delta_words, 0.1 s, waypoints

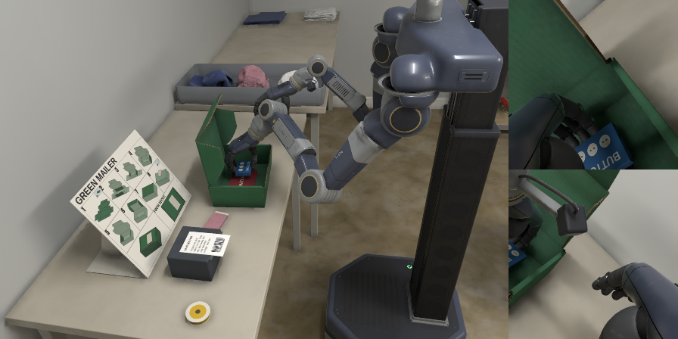R 12 673 1332, -26 96 0, -96 -26 -5, 96, tips 15 -9 124, 21 101 126, 4 103 126, -13 104 121, -28 103 103. L -97 766 1168, 0 100 0, 99 0 -12, 45, tips 15 -15 124, 21 -74 125, 4 -75 125, -13 -75 122, -27 -71 109. Base. Camera 812, -4 56 83, 100 8 0

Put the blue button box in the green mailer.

R away 1 tipright 1t500500500i500502500m500500500r500500500l500500500 L left 1 down 15 tipaway 0 close 14t500477495i500512498m500507499r500502500l500500500 B500500500
